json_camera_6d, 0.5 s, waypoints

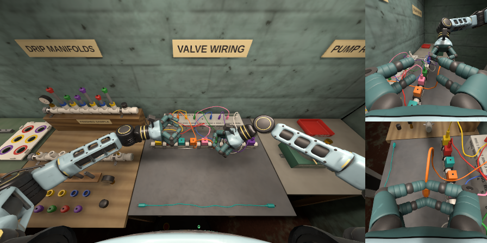R 135 115 553, -74 47 48, 0 -72 70, 0, tips 18 -7 107, 19 7 107, -19 4 107, -19 -4 107. L -6 25 519, 98 -14 15, 20 74 -64, 38, tips 19 27 112, 19 -27 111, -19 -27 112, -19 27 112. Base. Head 0 49. Camera 649, 0 -66 -75
{"right": {"position": [0.135, 0.115, 0.553], "rotation": [-0.668, -0.520, -0.533, 0.001, -0.716, 0.698], "gripper": 0.000, "thumb": [0.018, -0.007, 0.107], "index": [0.019, 0.007, 0.107], "middle": [-0.019, 0.004, 0.107], "ring": [-0.019, -0.004, 0.107]}, "left": {"position": [-0.006, 0.025, 0.519], "rotation": [0.018, -0.661, -0.750, 0.203, 0.737, -0.645], "gripper": 0.038, "thumb": [0.019, 0.027, 0.112], "index": [0.019, -0.027, 0.111], "middle": [-0.019, -0.027, 0.112], "ring": [-0.019, 0.027, 0.112]}, "base": [0.000, 0.000, 0.000], "head": [-0.001, 0.850]}

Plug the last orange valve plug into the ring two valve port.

{"right": {"position": [0.074, 0.041, 0.531], "rotation": [-0.437, -0.538, -0.721, -0.162, -0.741, 0.651], "gripper": 0.000, "thumb": [0.018, 0.007, 0.094], "index": [0.019, -0.013, 0.085], "middle": [-0.019, -0.017, 0.084], "ring": [-0.019, 0.017, 0.084]}, "left": {"position": [0.021, 0.025, 0.518], "rotation": [0.002, -0.659, -0.752, 0.203, 0.737, -0.645], "gripper": 0.039, "thumb": [0.019, 0.027, 0.111], "index": [0.019, -0.027, 0.112], "middle": [-0.019, -0.027, 0.112], "ring": [-0.019, 0.028, 0.112]}, "base": [0.000, 0.000, 0.000], "head": [-0.002, 0.850]}
